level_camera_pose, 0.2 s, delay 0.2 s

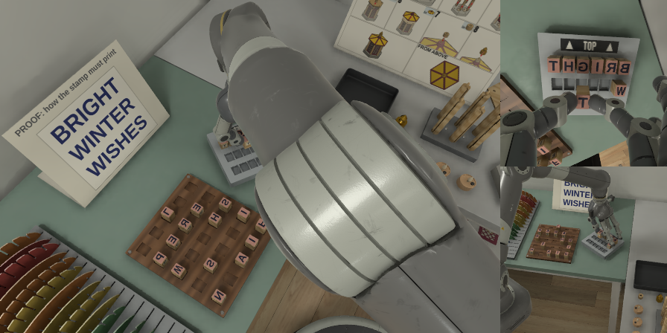R 23 669 456, 6 100 3, 90 -7 43, 13, tips 0 -20 175, 30 95 177, 0 16 177, -30 102 174. Camera 749, 4 87 49, 100 -5 0
R506667364506600503590493543013t500500500i500500500m500500500r500500500

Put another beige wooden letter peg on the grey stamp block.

R506671364506600503590493543000t500510496m500486494r500506496
